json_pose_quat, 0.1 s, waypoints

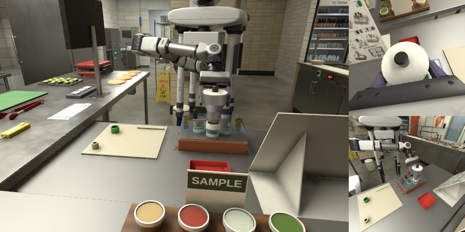R 702 194 190, 68 20 -71, 28 -96 0, 86. Base. Camera 1449 338 418, -87 -35 -36, -38 93 1
{"arm": {"position": [0.702, 0.194, 0.190], "rotation": [0.053, -0.914, -0.133, -0.379], "gripper": 0.086}, "base": [0.000, 0.000, 0.000]}

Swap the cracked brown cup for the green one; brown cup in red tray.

{"arm": {"position": [0.734, 0.145, 0.211], "rotation": [0.052, -0.915, -0.129, -0.378], "gripper": 0.076}}
